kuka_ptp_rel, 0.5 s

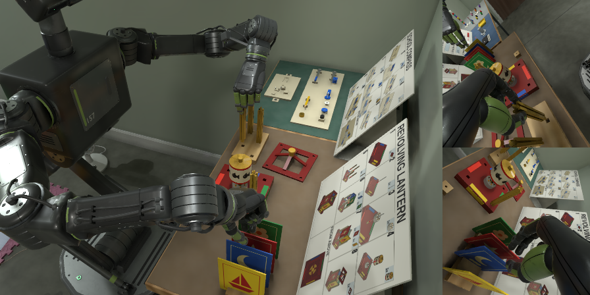R joints 92 41 -74 60 113 -78 -76, 615 -234 951, 31 0 -95, 0 100 0, 14, tips 14 32 124, 23 62 125, 6 61 125, -10 40 66, -21 39 59. L joints 75 45 -50 93 107 -93 -41, 463 174 947, -1 0 -100, 0 100 0, 3, tips 15 -34 124, 16 -59 125, 7 -45 63, -10 -43 56, -22 -42 51. Torso joints 292. Base. Camera 747 -643 1540, -30 70 -65, 92 38 -2

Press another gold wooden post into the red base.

R: GRIP(14.5)
L: PTP_REL {A1 0.38, A2 -3.27, A3 -0.75, A4 1.52, A5 -1.68, A6 2.06, A7 4.35}
L: GRIP(0.0)
